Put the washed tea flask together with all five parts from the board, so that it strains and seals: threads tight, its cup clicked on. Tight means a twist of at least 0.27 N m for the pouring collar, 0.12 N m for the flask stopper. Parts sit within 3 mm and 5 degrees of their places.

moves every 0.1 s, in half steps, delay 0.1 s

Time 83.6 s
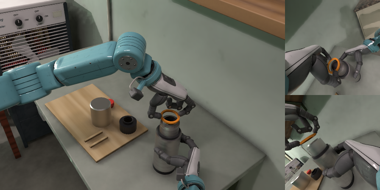C538 R526644374436518575576500565064t515509624i521588626m504588625e512645256 L525620375499600501402499481029t516482607i516422608m506455565e435599381

hold
L500500500
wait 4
Lt501497499
hold
L502502501498500499500
L500502503
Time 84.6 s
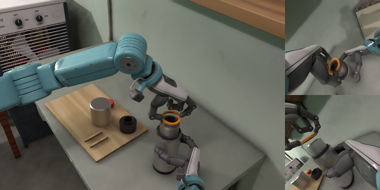C538 R526644374436518575576500565064t515509624i521588626m504588625e512645256 L526620375500600501402500481029t516482607i516422608m506455565e435599381

L499504504498500499500
L499504502498500496500
L499506502
L499504502500500497500
L502504501500500497500
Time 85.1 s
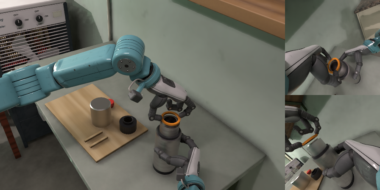C538 R526644374436518575576500565064t515509624i521588626m504588625e513645256 L525621375502600499402502481029t517482607i516422608m506455565e434600381

L500504500
L500504500498500499500
hold
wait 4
Lt499497500i501506498
hold
